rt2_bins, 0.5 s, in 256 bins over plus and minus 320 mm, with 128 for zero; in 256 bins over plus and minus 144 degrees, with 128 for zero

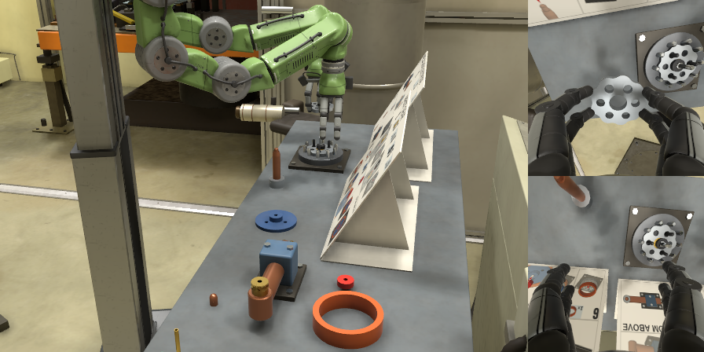R 502 -43 151, 0 0 -100, 23 97 0, 126, tips 18 -74 147, 18 74 146, -18 74 147, -18 -74 147. L 514 210 132, 2 0 -100, -48 -88 -1, 68, tips 19 44 147, 18 -40 146, -18 -40 147, -18 44 147. Base. Camera 216 -1564 699, 6 91 -41, 100 -8 -2

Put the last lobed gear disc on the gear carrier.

0 128 128 128 128 128 128 0 128 128 128 128 128 128 128 128 128 128 128 128 123 125 127 128 128 135 147 128 128 128 128 128 128 128 128 128 128 128 128 128 128 128
